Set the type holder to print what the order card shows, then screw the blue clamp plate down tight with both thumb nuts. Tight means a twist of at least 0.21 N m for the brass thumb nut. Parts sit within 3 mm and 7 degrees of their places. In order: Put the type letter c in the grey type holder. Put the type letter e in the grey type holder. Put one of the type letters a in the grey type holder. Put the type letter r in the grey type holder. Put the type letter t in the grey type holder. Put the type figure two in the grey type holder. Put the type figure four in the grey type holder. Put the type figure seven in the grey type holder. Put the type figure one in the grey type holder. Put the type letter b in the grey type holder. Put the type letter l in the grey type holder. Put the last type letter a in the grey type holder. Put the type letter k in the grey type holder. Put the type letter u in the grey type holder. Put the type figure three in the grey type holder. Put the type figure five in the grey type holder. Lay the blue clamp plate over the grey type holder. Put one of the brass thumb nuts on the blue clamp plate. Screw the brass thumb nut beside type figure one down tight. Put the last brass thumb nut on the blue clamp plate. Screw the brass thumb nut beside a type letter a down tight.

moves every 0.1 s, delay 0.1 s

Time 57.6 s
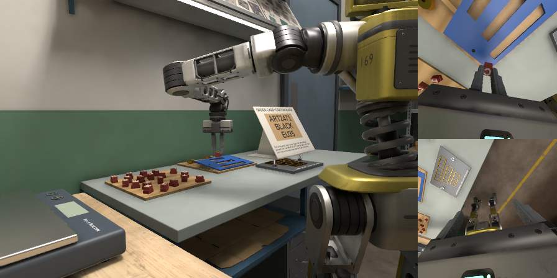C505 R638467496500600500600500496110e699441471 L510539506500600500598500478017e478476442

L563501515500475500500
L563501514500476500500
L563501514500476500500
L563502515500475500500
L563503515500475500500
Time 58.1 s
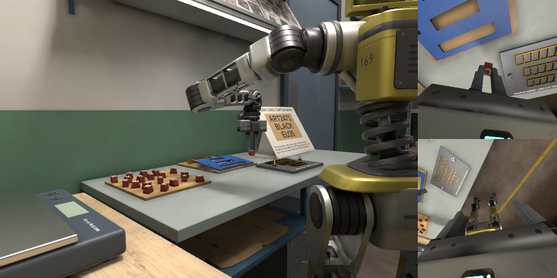C505 R638467496500600500600500496110e699441471 L545540514500600500597500524017e495488463

L560503514501477500500
L555503512501479500500
L541503509500484499500
L526502506500490499500
L512501503501495500500
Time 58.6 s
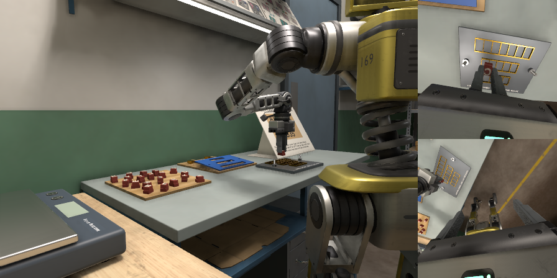C505 R638467496500600500600500496110e699441471 L575541520500600500580500560017e518494477

L504501501501498500500
hold
hold
L498507500499500500500
L497515500499499500500
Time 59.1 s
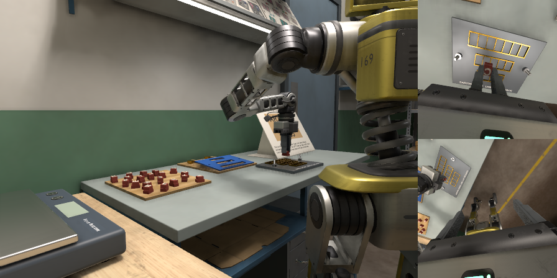C505 R638467496500600500600500496110e699441471 L579542521500600500577500564017e521495478

L498517500
L500514500
L500512500
L500509500
L500505500
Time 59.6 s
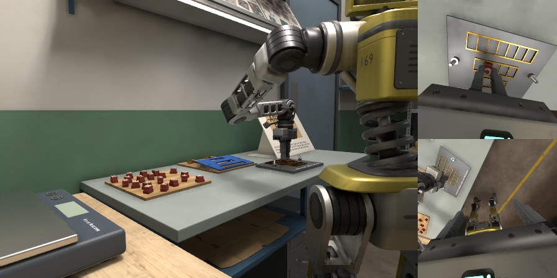C505 R638467496500600500600500496110e699441471 L578549521500600499576500565017e521497477

hold
hold
L500499500500500500515
hold
hold
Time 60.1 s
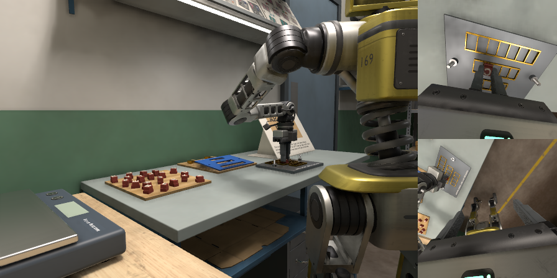C505 R638467496500600500600500496110e699441471 L578551521500600499576500565029e522498476

hold
L500498500
L500490500
L498481500
L490483495500504500500
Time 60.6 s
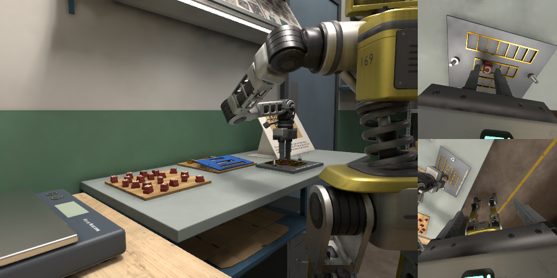C505 R638467496500600500600500496110e699441471 L578548521500600500576500565032e521497477

L479491488500509500500
L464494479500516500500
L451494472500521500500
L444494468499524500500
L442495466499525500500
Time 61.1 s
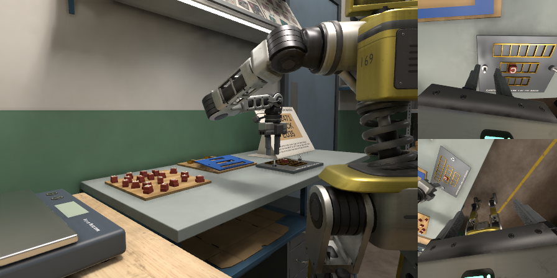C505 R638467496500600500600500496110e699441471 L560542511500600500591500542032e505493469

L442497466499525500500
L442497466499525500500
L442497466500525500500
L442498466500525500500
L442499467499525500500
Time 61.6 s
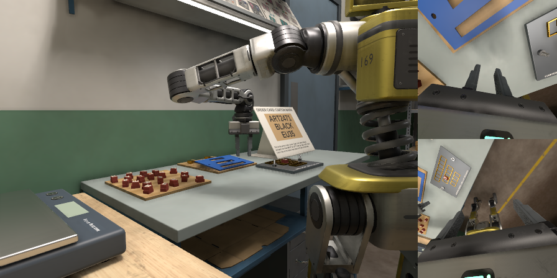C505 R638467496500600500600500496110e699441471 L528540493500600500600500496032e480480444

L441499467499525500500
L441500466500525500500
L442501466500526500500
L442501467500526500500e503463461
L441501467500525500500e506468466
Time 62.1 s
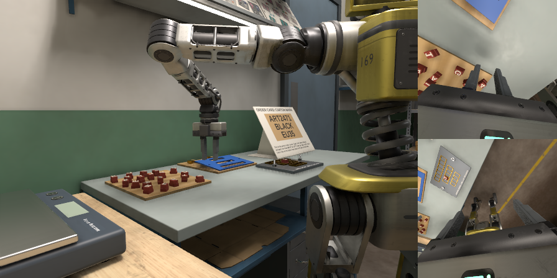C505 R638467496500600500600500496110e699441471 L496540475500600500587500450032e472455417

L441502467500525500500
L442504466499526500500
L442504466500526500500
L442504466500525501500
L444505468500525501500
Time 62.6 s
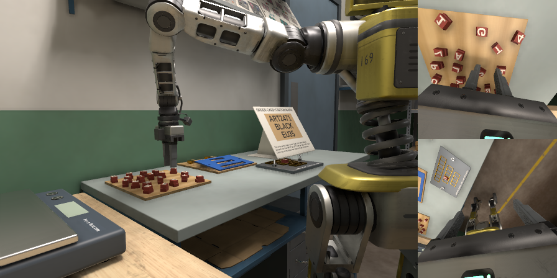C505 R638467496500600500600500496110e699441471 L463542457500600500555500416032e476442403

L450506471500523500500e500507493
L462506478500517500500e499510495
L476505486499511500500
L489503493499506501500
hold
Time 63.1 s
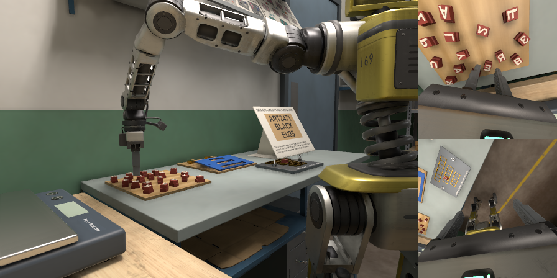C505 R638467496500600500600500496110e699441471 L442545445500600500526500403032e476445400

L500501500
L500500501500500500500
hold
L500501500
L500508499500501500500
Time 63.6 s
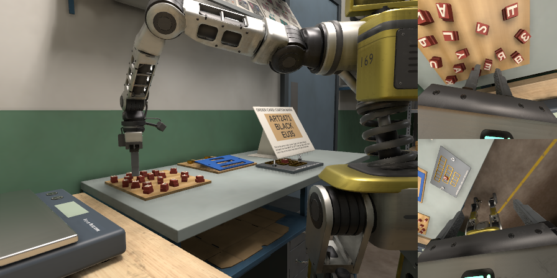C505 R638467496500600500600500496110e699441471 L442545445500600500525500403032e476445400

L499515499500502500500
L499517500
L499514500
L500507500
L500502500500500500478
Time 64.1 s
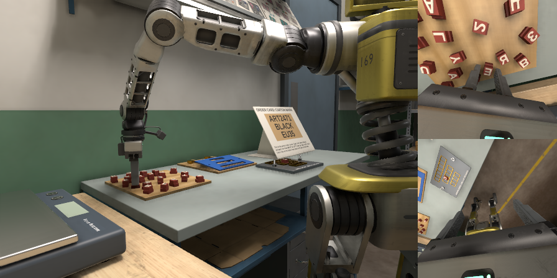C505 R638467496500600500600500496110e699441471 L442552445500600499524500403032e474448403

hold
hold
hold
L500498500
L500489500
L502480500
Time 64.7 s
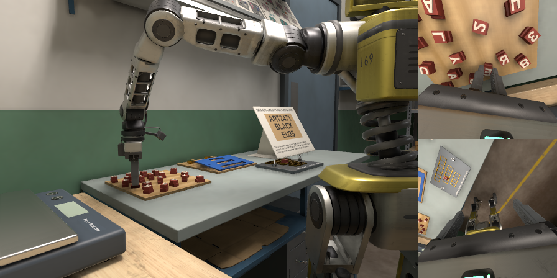C505 R638467496500600500600500496110e699441471 L442552445500600500524500403017e474448403

L510479504500496500500
L521482511500491500500
L537487519500486500500
L551490526500481500500e502492501
L558494530500478499500
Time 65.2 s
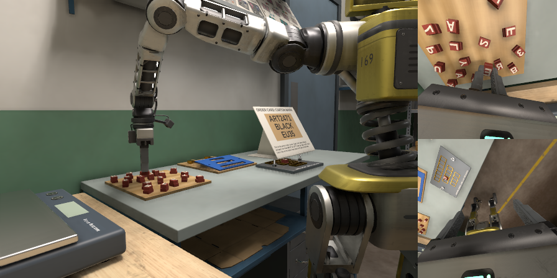C505 R638467496500600500600500496110e699441471 L451542449500600500536500407017e477441400

L560496531500477499500
L561498530500476499500
L561499530500476500500
L561499531500476500500
L560499531501476500500
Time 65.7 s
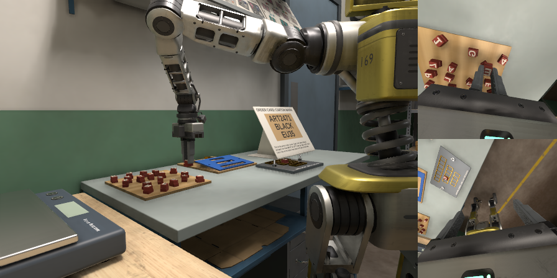C505 R638467496500600500600500496110e699441471 L484540465500600499571500429017e475444407

L560500530501476500500
L560500530500476500500
L560500531500476499500
L560500532500477499500e513550552
L561500531500477500500e522546557
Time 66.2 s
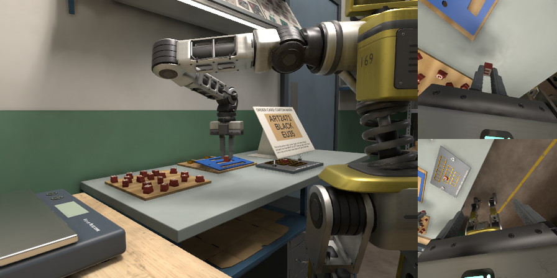C505 R638467496500600500600500496110e699441471 L517540482500600500594500467017e473467427

L561500531500477501500
L561501530500476500500
L561501530501476500500
L561501530501477500500
L561502530501477499500
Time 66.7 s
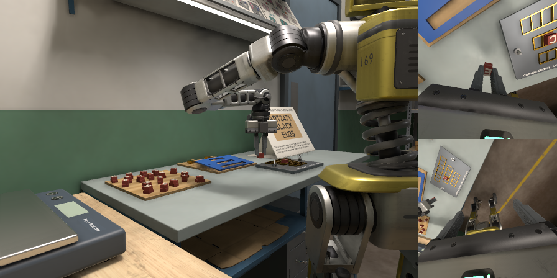C505 R638467496500600500600500496110e699441471 L550540498500600500599500510017e491489458

L561502530500477499500
L560502530500477500500
L558502529501478500500
L553503526501480500500
L540503520501485499500
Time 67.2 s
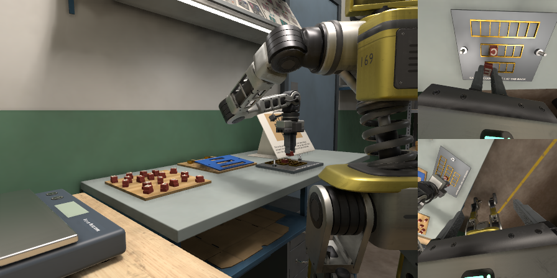C505 R638467496500600500600500496110e699441471 L583541514500600499586501551017e523497477

L525503513501491499500
L511502506501495499500
L503501502
L500500500500500500500
L500500500
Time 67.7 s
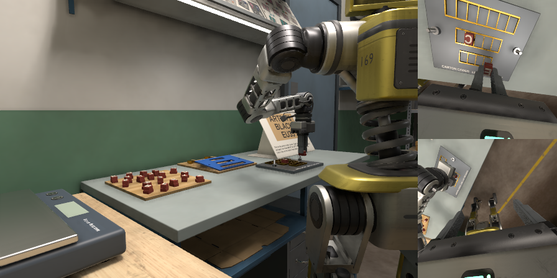C505 R638467496500600500600500496110e699441471 L596542520500600500576500565017e536496481

hold
L500501500
L499508500
L499515500
L499517500
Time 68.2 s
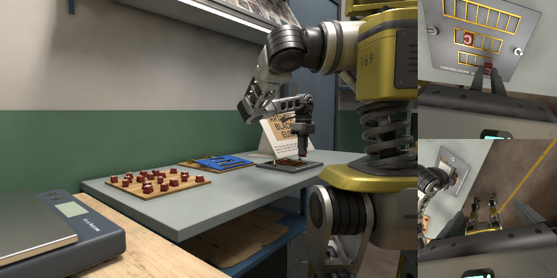C505 R638467496500600500600500496110e699441471 L596544520500600500576500565017e536497481

L500515500
L500512500
L500509500
hold
L500501500
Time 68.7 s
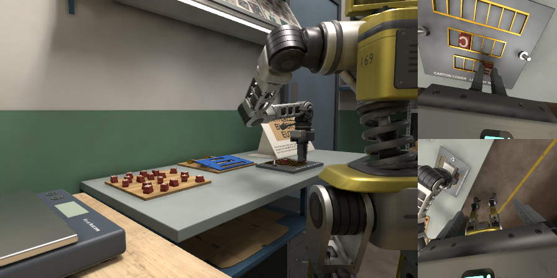C505 R638467496500600500600500496110e699441471 L596551520500600500576500564017e536499479

hold
hold
L500501500500500500515
hold
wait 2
L500494500
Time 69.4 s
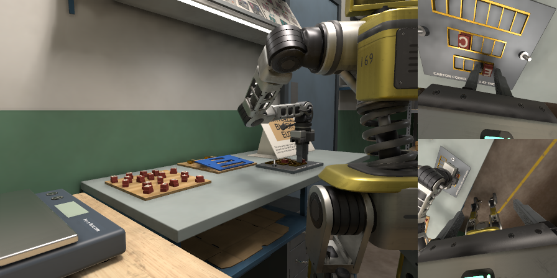C505 R638467496500600500600500496110e699441471 L596551520500600500576500564032e536499479

L500484500
L495480498
L485486495500501500500
L471492490500502500500
L456494485499503500500
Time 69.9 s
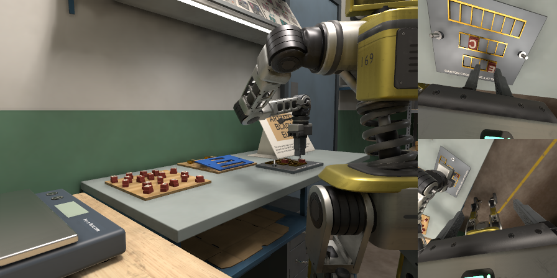C505 R638467496500600500600500496110e699441471 L591544519500600500577500564032e533498480

L445494481499503500500
L441495480500503500500
L440496479500503500500
L440497479499503500500
L440498480499503500500
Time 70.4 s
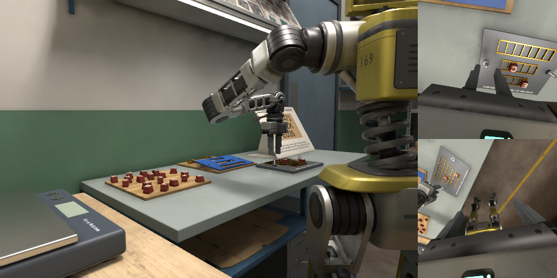C505 R638467496500600500600500496110e699441471 L561541509500600501581499559032e505496468

L440498480499503500500
L440499479499503500500
L440499479500503500500
L441500480500504501500
L441500480500504501500
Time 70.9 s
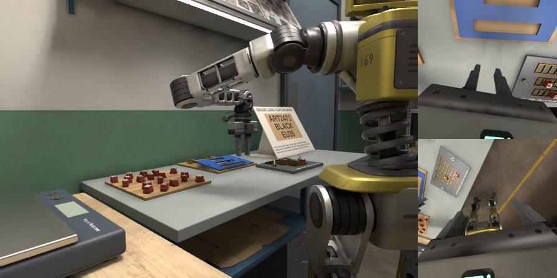C505 R638467496500600500600500496110e699441471 L527540498500600500584499554032e482484445

L440501480500503500500
L440502479499503500500
L440502479499503500500
L440503480500503500500
L440503480500503500500
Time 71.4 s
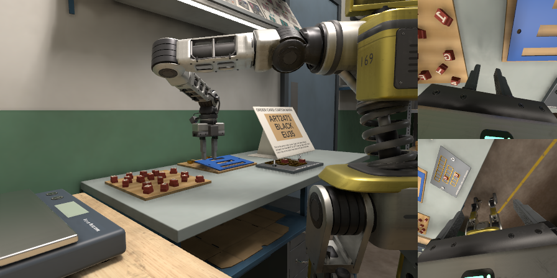C505 R638467496500600500600500496110e699441471 L495541487500600500587500549032e473464424

L440504479500503500500
L442505480500503500500
L445506481500503501500
L454507484500503501500
L468506489
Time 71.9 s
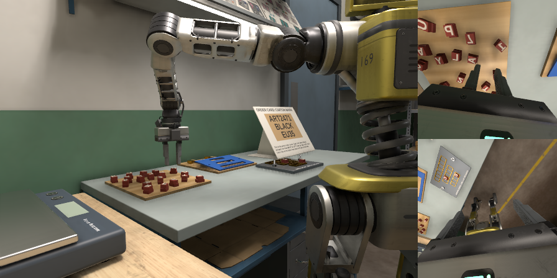C505 R638467496500600500600500496110e699441471 L463544476500600500590500544032e473452416

L482504494500501500500
L493502498
hold
hold
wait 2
L501507500
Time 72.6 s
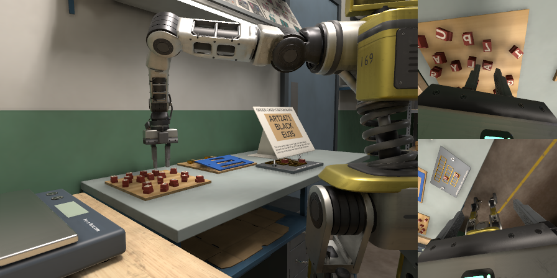C505 R638467496500600500600500496110e699441471 L456546474500600500590500543032e473451416

L501514499
L501516499
L500513500500500501500
L500507500
L500502500500500500478
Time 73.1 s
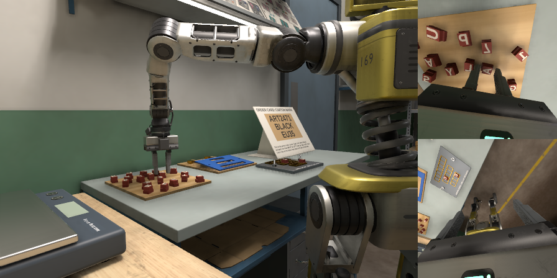C505 R638467496500600500600500496110e699441471 L457552474500600500590500543032e472454418

hold
hold
hold
L500498500
L500489500
L501479501
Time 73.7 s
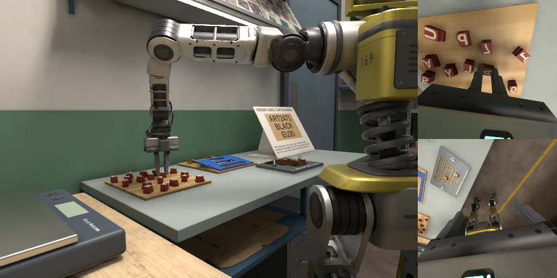C505 R638467496500600500600500496110e699441471 L457552474500600500590500543019e472455418

L509478505500503500500
L520483511500506500500e500499496
L535487520500510500500
L547490526500514500500
L553494529499515500500
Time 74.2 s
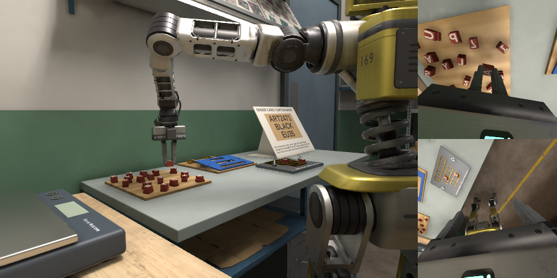C505 R638467496500600500600500496110e699441471 L466542479500600500594500535019e473452416

L555497531500516499500
L556499531500516499500
L556499531500516500500
L556499531500516500500
L556499531500516500500
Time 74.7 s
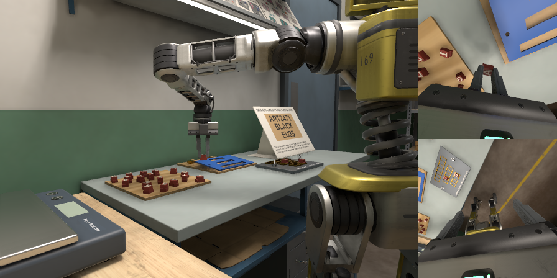C505 R638467496500600500600500496110e699441471 L496540495500600499600500505019e473469429

L556500530500517500500
L555500530501517500500
L555500530501516500500e529522544
L556501530500516500500e534518545
L556501531500516500500e538514544
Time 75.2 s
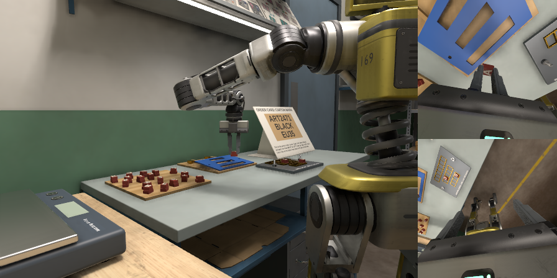C505 R638467496500600500600500496110e699441471 L526540511500600500597500474019e486486452

L555501531500516500500
L555501530500516500500
L556501530501516499500
L556502530501516499500
L555503530501516500500
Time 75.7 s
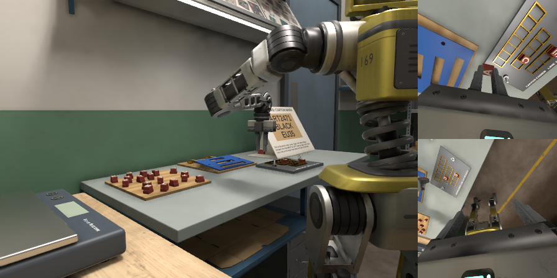C505 R638467496500600500600500496110e699441471 L557541528500600499584500446019e510491474

L553503529501516500500
L548503527501514500500
L536503520501510499500
L522503513501507499500
L510502507
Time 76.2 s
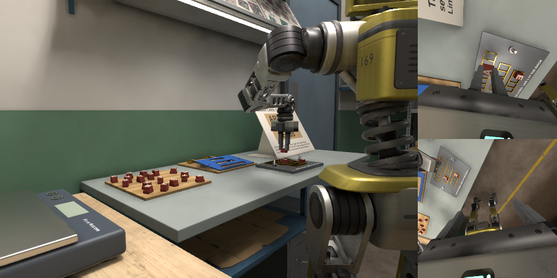C505 R638467496500600500600500496110e699441471 L584542542499600500567500425019e539487486

hold
L500501500500500500500
hold
L500502500
L499507501
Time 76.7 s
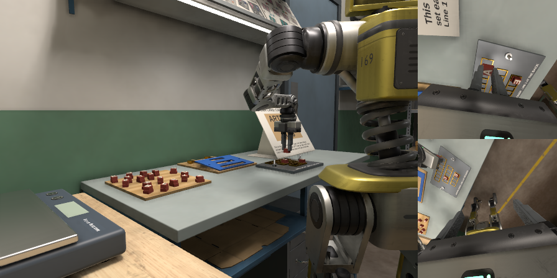C505 R638467496500600500600500496110e699441471 L587543543500600500564500423019e543486486

L499514501
L499516500
L500515500
L500511500
L500508500
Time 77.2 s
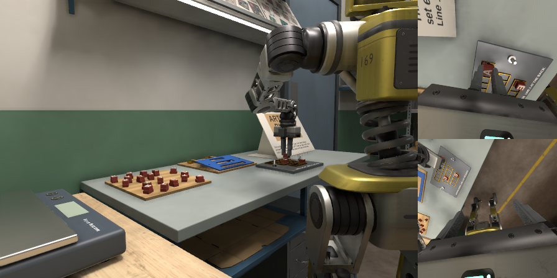C505 R638467496500600500600500496110e699441471 L586549544500600500564500424019e544488486

L500505500
hold
hold
L500501500500500500514
L500501500500500500513
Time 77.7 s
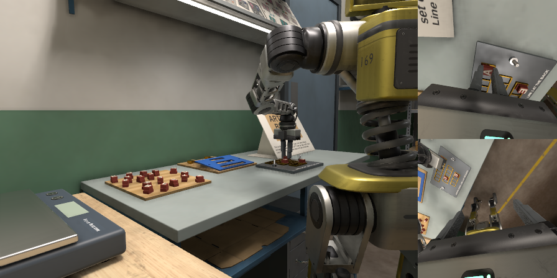C505 R638467496500600500600500496110e699441471 L586551544500600500564500424019e545489485

hold
hold
L500494500
L500484500
L496480497500501500500
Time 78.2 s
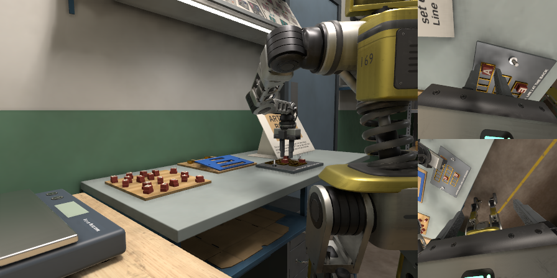C505 R638467496500600500600500496110e699441471 L586550544500600500564500423032e544489485

L487486491500503500500
L474492481499507500500
L460494469499511499500
L451494462499513499500e437509475
L448495459499513500500
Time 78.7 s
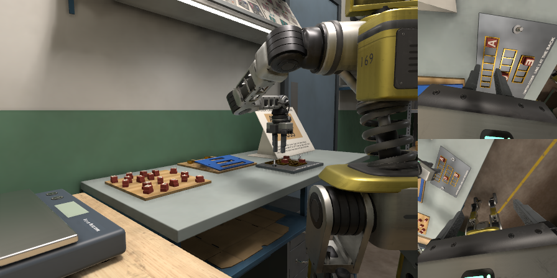C505 R638467496500600500600500496110e699441471 L573543533500600500554500416032e527489482

L448496458499514500500
L447497458499514500500
L446498459499514500500
L446498459499514500500
L447498458499514500500
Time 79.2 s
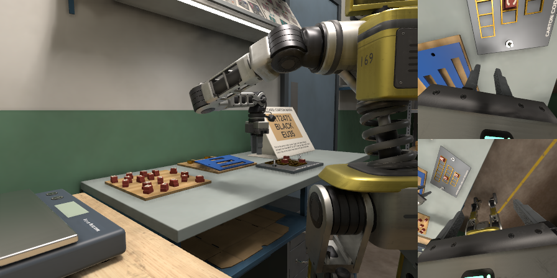C505 R638467496500600500600500496110e699441471 L544541511500600500531500405032e495488463

L447499458499515500500
L447500459499514500500
L447500459500514500500
L447500459500514500500
L447500459499514500500
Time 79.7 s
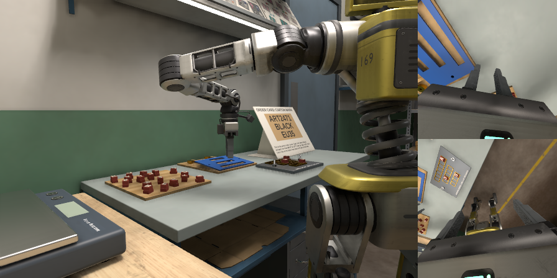C505 R638467496500600500600500496110e699441471 L514541489500600500504501400032e475472434

L447501459499514500500
L447501459499514500500
L447502459500514500500e507462464
L447503459500514500500e509469467
L447503459500514500500e510475473
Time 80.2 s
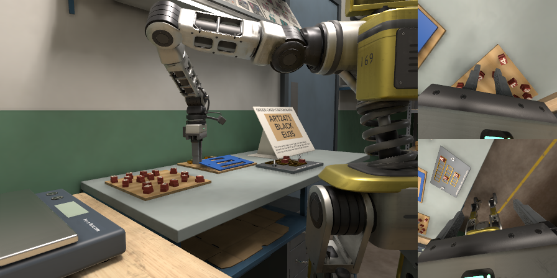C505 R638467496500600500600500496110e699441471 L485541467500600500478500403032e474448410

L447503459500514500500e509481478
L448504460499514500500e507489482
L451505462499514500500
L459506468500512500500
L472506478500508501500
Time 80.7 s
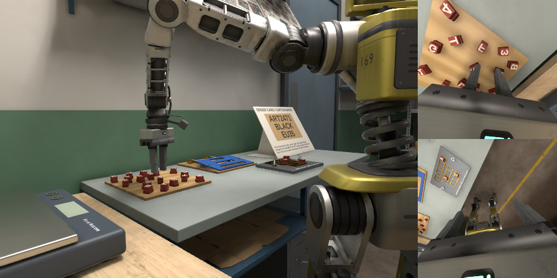C505 R638467496500600500600500496110e699441471 L457544445501600500454500411032e478439398

L484504488500505501500
L494502495
hold
hold
L500507500
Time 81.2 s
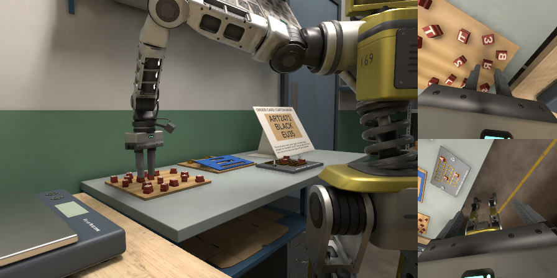C505 R638467496500600500600500496110e699441471 L451545441500600500449500414032e478440396

L500515499499501500500
L500516499
L500513500
L500508500
L500503499500500500478
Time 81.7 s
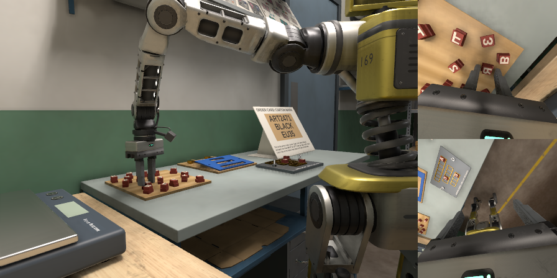C505 R638467496500600500600500496110e699441471 L451552441500600499448499415032e476443399

hold
hold
hold
L500498501
L500489501
L502480501
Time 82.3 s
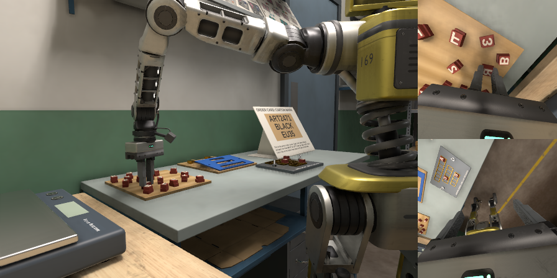C505 R638467496500600500600500496110e699441471 L451552441500600499448499415019e476443400

L509479506500498500500
L518482514500495500500
L531487525500491500500
L543491534500488500500e498499507
L550494539500486500500
